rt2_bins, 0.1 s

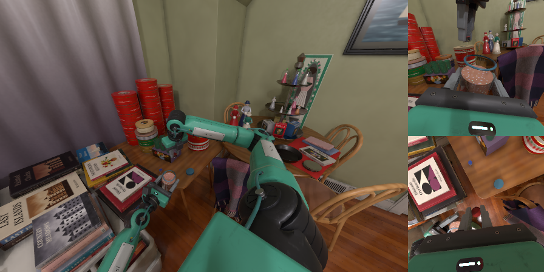R 542 -428 292, 28 -7 -96, -22 -98 0, 21. L 505 -354 206, 22 -98 0, -94 -21 -28, 65. Camera 107 -77 722, 50 -70 -52, -81 -58 0

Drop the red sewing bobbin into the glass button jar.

0 116 146 132 127 128 128 255 128 128 128 128 128 128 127
